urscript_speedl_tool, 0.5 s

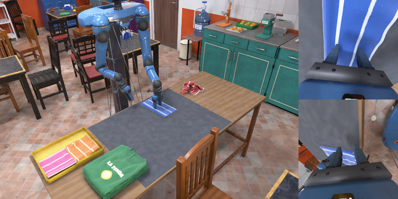R -197 1102 1650, 45 85 -26, -57 50 66, 40. L 34 1166 1629, 0 100 0, 68 0 73, 54. Base. Camera 1981, -2 56 83, 100 3 0

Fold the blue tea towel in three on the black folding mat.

speedl(in_tool([0.000, 0.000, 0.000, 0.00, 0.00, 0.00]), a=5) # right
rq_move(146) # right
speedl(in_tool([-0.002, 0.004, 0.000, 0.00, -0.01, -0.58]), a=5) # left
rq_move(108) # left
set_base([0.000, 0.000, 0.000])
